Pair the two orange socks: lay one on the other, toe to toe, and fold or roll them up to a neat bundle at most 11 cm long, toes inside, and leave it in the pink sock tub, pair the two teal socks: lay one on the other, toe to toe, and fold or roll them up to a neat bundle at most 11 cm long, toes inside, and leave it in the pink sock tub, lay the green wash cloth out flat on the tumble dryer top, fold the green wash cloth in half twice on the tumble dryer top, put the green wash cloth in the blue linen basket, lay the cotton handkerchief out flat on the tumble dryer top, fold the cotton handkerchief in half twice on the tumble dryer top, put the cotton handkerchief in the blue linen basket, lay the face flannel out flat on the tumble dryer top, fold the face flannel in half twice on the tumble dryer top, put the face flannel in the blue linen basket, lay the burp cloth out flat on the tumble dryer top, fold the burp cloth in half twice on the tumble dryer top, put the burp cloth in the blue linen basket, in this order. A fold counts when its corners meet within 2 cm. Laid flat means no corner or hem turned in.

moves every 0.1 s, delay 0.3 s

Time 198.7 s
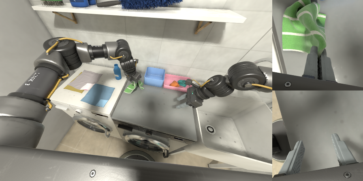C549 R565619325456588516534500594051e646547282 L500622373520594526577501436004e430546336 E505550

L494475485498516503500e496472495
L495475485498516503500e496477495
R500500500 L495475487498516503500e499475494
L495476488498516503500e501471492
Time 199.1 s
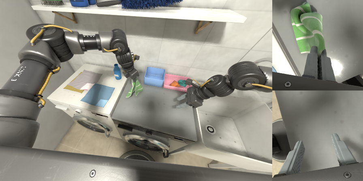C550 R565619325456588516534500594051e646547281 L497612366521596516560501420004e427535334 E505550

L495476489498516504500e502472492
L496477491498516504500e504478493
L497477493498515503500e504481494
L497476494499514503500e504478492
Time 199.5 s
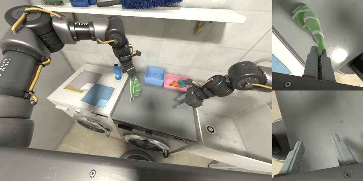C550 R565619325456588516534500594051e646547281 L495601361520598509539501408004e425524332 E505550

L497473494499514502500e505471488
L497472494499513502500e505472487
L498472495500513502500e506476488
L499479497500510502500
